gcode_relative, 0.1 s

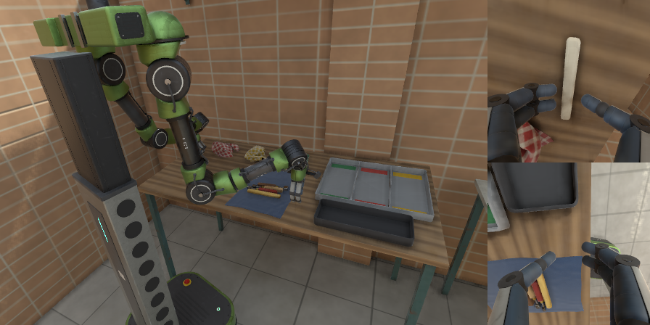R 427 -440 113, 0 0 -100, -96 -28 0, 39, tips 0 -29 146, 12 28 146, -12 27 146. L 542 368 33, 1 0 -100, -40 92 -1, 32, tips 0 26 130, 12 -24 131, -12 -24 131. Base. Camera -375 -928 771, 63 62 -47, 66 -74 -8

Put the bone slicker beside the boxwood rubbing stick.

T1 G91 G1 X0.0 Y0.0 Z0.0 A0.0 B0.0 C0.0 S39.1
T2 G91 G1 X-0.1 Y-0.1 Z-6.7 A0.0 B0.0 C0.0 S33.0
